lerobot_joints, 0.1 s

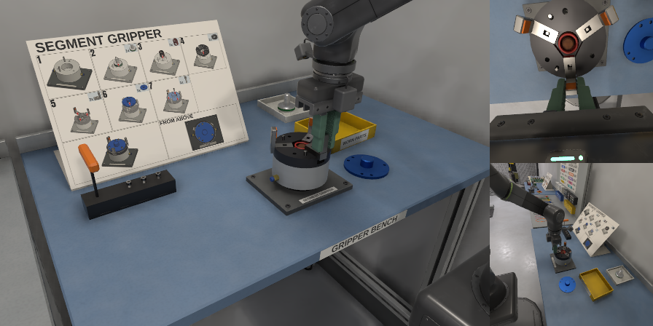R joints -27 19 105 0 56 28, 416 108 125, 0 0 -100, -1 -100 0, 17. Torso joints 438. Base. Camera -38 579 459, 72 -48 -51, -55 -84 1
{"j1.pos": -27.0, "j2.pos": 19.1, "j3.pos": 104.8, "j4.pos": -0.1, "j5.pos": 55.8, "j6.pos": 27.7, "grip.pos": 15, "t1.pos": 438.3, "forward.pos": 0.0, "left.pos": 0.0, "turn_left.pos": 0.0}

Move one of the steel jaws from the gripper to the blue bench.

{"j1.pos": -27.0, "j2.pos": 17.5, "j3.pos": 103.6, "j4.pos": -0.1, "j5.pos": 58.7, "j6.pos": 27.7, "grip.pos": 0, "t1.pos": 438.4, "forward.pos": -0.2, "left.pos": -0.2, "turn_left.pos": 0.0}
